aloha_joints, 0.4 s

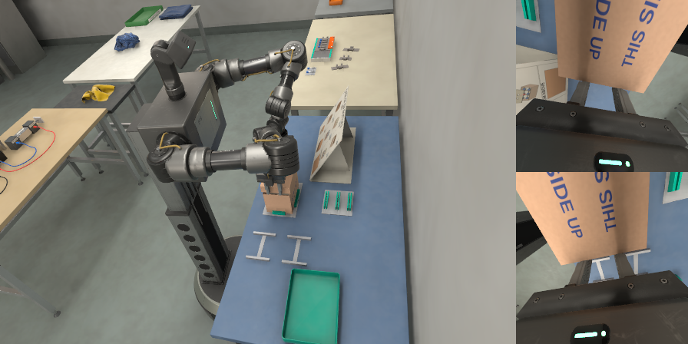R joints 94 4 -112 125 -70 -8 123, 352 -68 167, 0 -1 -100, 100 -8 0, 40. L joints 97 14 -118 129 -65 -10 -75, 370 135 163, 0 1 -100, -100 8 0, 40. Torso joints 884. Base. Camera 616 -1013 1222, -23 69 -69, 97 15 -17
[1.697, 0.252, -2.067, 2.244, -1.136, -0.180, -1.302, 0.37, 1.645, 0.073, -1.954, 2.181, -1.227, -0.141, 2.150, 0.36, 0.884, 0.000, 0.000, 0.000]

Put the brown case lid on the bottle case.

[1.707, 0.195, -2.062, 2.175, -1.162, -0.072, -1.304, 0.36, 1.593, 0.154, -1.945, 2.148, -1.159, -0.155, 2.034, 0.36, 0.884, 0.000, 0.000, 0.000]
